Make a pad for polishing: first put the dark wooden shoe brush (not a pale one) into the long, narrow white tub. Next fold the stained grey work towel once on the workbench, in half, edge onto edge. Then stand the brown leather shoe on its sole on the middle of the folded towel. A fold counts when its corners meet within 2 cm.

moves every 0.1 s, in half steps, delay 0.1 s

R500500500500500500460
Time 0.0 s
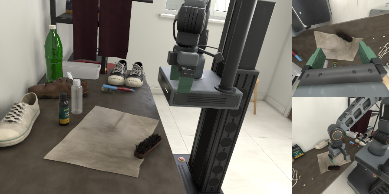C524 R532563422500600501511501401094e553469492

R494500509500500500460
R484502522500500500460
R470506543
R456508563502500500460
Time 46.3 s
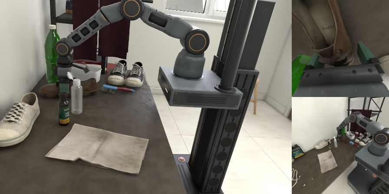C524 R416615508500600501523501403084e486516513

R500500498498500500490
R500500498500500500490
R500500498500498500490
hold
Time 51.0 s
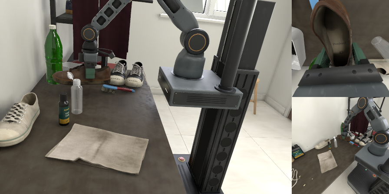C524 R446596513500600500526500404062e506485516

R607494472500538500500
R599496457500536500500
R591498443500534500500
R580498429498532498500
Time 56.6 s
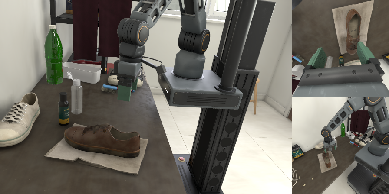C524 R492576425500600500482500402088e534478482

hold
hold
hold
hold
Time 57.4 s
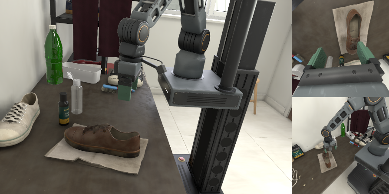C524 R492576425500600500482500402088e534478482

done
